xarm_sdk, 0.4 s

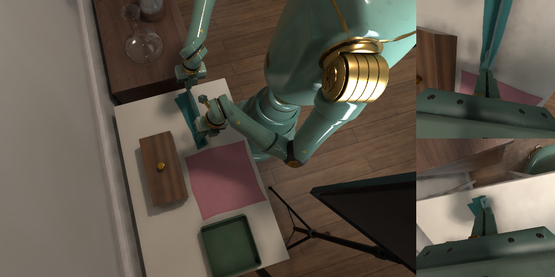R 448 46 898, 16 6 -99, -93 -31 -17, 2. L 375 252 900, 28 9 -96, -91 -30 -29, 3. Base. Camera 351 517 1738, 1 -28 -96, -100 -4 0
right.set_servo_cartesian([448.3, 45.7, 898.0, -170.2, 0.2, -71.3])
right.set_gripper_position(18)
left.set_servo_cartesian([374.6, 252.1, 899.9, -162.9, 0.1, -72.0])
left.set_gripper_position(19)
base.move(0.0, 0.0, 0.0)

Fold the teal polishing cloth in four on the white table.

right.set_servo_cartesian([422.1, 36.0, 871.0, -170.3, 0.0, -71.4])
right.set_gripper_position(0)
left.set_servo_cartesian([349.1, 244.2, 873.0, -164.9, 0.0, -71.9])
left.set_gripper_position(0)
base.move(0.0, 0.2, 0.0)
